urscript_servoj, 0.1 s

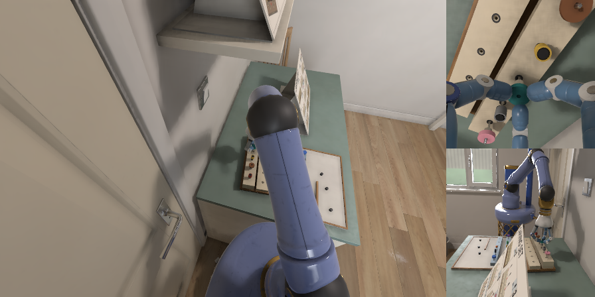R joints -38 49 -26 87 25 50 -93, 553 186 91, 0 0 -100, -10 99 0, 18, tips 0 -19 133, 14 8 132, -15 8 133. Torso joints 587. Base. Camera 11 172 782, 57 17 -80, 28 -96 0
servoj([-0.6626, 0.8466, -0.4543, 1.5260, 0.4445, 0.8742, -1.6193])
rq_move(222)
set_thumb([0.000, -0.019, 0.133])
set_index([0.014, 0.008, 0.132])
set_middle([-0.015, 0.008, 0.133])
set_torso([0.587])
set_base([0.000, 0.000, 0.0000])

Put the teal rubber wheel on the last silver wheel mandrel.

servoj([-0.6579, 0.8539, -0.4497, 1.5263, 0.4467, 0.8657, -1.6227])
rq_move(249)
set_thumb([0.000, -0.016, 0.131])
set_index([0.010, 0.004, 0.130])
set_middle([-0.011, 0.005, 0.130])
set_base([0.000, 0.000, 0.0001])
